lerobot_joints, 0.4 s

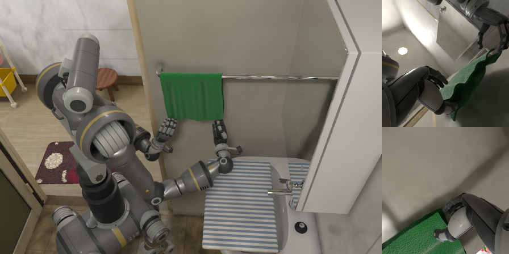R joints 15 12 19 90 -75 71 -99, 564 -226 1022, 26 67 69, 62 43 -65, 44, tips 13 12 104, 18 68 105, 3 68 105, -10 68 102, -23 69 92. L joints 39 12 -94 88 58 88 -131, 418 -82 1021, 75 28 60, 23 74 -63, 44, tips 13 -11 104, 18 -68 105, 3 -68 105, -10 -68 102, -23 -70 92. Torso joints 269. Camera -150 -969 2064, 42 55 -72, 76 -64 -5
{"right_j1.pos": 15.2, "right_j2.pos": 12.3, "right_j3.pos": 19.0, "right_j4.pos": 90.2, "right_j5.pos": -74.6, "right_j6.pos": 71.5, "right_j7.pos": -99.3, "right_grip.pos": 54, "right_thumb_x.pos": 12.7, "right_thumb_y.pos": 11.6, "right_thumb_z.pos": 104.4, "right_index_x.pos": 17.6, "right_index_y.pos": 67.7, "right_index_z.pos": 105.3, "right_middle_x.pos": 3.4, "right_middle_y.pos": 68.0, "right_middle_z.pos": 105.0, "right_ring_x.pos": -10.4, "right_ring_y.pos": 68.0, "right_ring_z.pos": 102.3, "right_little_x.pos": -23.1, "right_little_y.pos": 69.4, "right_little_z.pos": 91.7, "left_j1.pos": 39.3, "left_j2.pos": 12.4, "left_j3.pos": -93.9, "left_j4.pos": 87.8, "left_j5.pos": 58.1, "left_j6.pos": 88.0, "left_j7.pos": -130.7, "left_grip.pos": 55, "left_thumb_x.pos": 12.7, "left_thumb_y.pos": -11.1, "left_thumb_z.pos": 104.4, "left_index_x.pos": 17.6, "left_index_y.pos": -67.7, "left_index_z.pos": 105.3, "left_middle_x.pos": 3.5, "left_middle_y.pos": -67.7, "left_middle_z.pos": 105.1, "left_ring_x.pos": -10.4, "left_ring_y.pos": -67.8, "left_ring_z.pos": 102.2, "left_little_x.pos": -23.2, "left_little_y.pos": -69.9, "left_little_z.pos": 91.5, "t1.pos": 268.9}

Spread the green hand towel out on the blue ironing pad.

{"right_j1.pos": 14.8, "right_j2.pos": 15.1, "right_j3.pos": 16.2, "right_j4.pos": 93.4, "right_j5.pos": -73.0, "right_j6.pos": 67.6, "right_j7.pos": -96.4, "right_grip.pos": 55, "right_thumb_x.pos": 12.1, "right_thumb_y.pos": 10.7, "right_thumb_z.pos": 104.0, "right_index_x.pos": 17.6, "right_index_y.pos": 68.0, "right_index_z.pos": 105.1, "right_middle_x.pos": 3.4, "right_middle_y.pos": 67.3, "right_middle_z.pos": 104.8, "right_ring_x.pos": -10.4, "right_ring_y.pos": 67.8, "right_ring_z.pos": 102.3, "right_little_x.pos": -23.1, "right_little_y.pos": 69.4, "right_little_z.pos": 91.6, "left_j1.pos": 40.6, "left_j2.pos": 14.0, "left_j3.pos": -92.9, "left_j4.pos": 91.9, "left_j5.pos": 59.2, "left_j6.pos": 85.8, "left_j7.pos": -132.2, "left_grip.pos": 54, "left_thumb_x.pos": 12.2, "left_thumb_y.pos": -11.5, "left_thumb_z.pos": 104.6, "left_index_x.pos": 17.6, "left_index_y.pos": -68.0, "left_index_z.pos": 105.1, "left_middle_x.pos": 3.5, "left_middle_y.pos": -67.6, "left_middle_z.pos": 105.1, "left_ring_x.pos": -10.4, "left_ring_y.pos": -67.7, "left_ring_z.pos": 102.2, "left_little_x.pos": -23.3, "left_little_y.pos": -69.9, "left_little_z.pos": 91.5, "t1.pos": 268.7}
